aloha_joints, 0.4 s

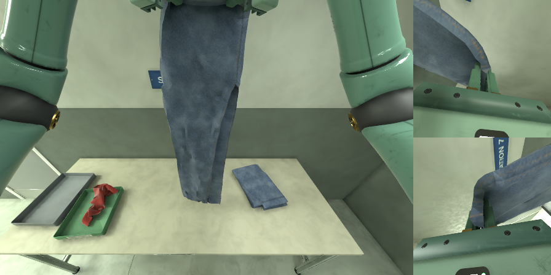R joints 97 18 -40 87 77 -91 -28, 571 -62 1886, 85 47 -23, -26 1 -96, 9. L joints 98 19 -39 86 79 -92 -30, 572 74 1890, 85 -47 -24, 26 -1 96, 8. Torso joints 765. Base. Head 0 37. Camera 98 0 1817, 80 0 -60, 0 -100 0
[1.703, 0.331, -0.689, 1.494, 1.382, -1.605, -0.532, 0.07, 1.685, 0.312, -0.691, 1.512, 1.346, -1.588, -0.495, 0.08, 0.765, 0.000, 0.000, 0.000, 0.001, 0.649]

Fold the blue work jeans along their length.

[1.720, 0.328, -0.695, 1.481, 1.390, -1.617, -0.558, 0.06, 1.661, 0.320, -0.682, 1.545, 1.322, -1.566, -0.464, 0.04, 0.765, 0.000, 0.000, 0.000, 0.000, 0.651]
